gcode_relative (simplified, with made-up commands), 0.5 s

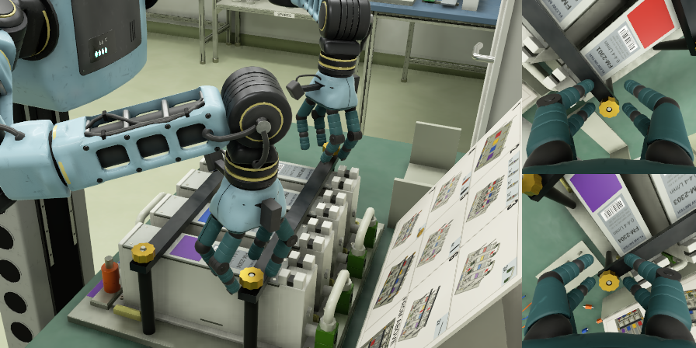R 488 -317 158, -6 5 -100, 57 82 1, 39, tips 19 -27 131, 19 28 131, -19 28 131, -19 -28 131. L 493 39 158, -5 -6 -100, -80 60 1, 39, tips 19 27 131, 19 -28 131, -19 -28 131, -19 28 131. Base. Camera 710 -896 636, -29 82 -49, 94 35 3

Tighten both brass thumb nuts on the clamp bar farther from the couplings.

T1 G91 G1 X2.6 Y-16.8 Z-0.1 A0.1 B-0.1 C59.2 S38.6
T2 G91 G1 X16.9 Y2.4 Z0.3 A0.2 B0.2 C59.8 S39.1
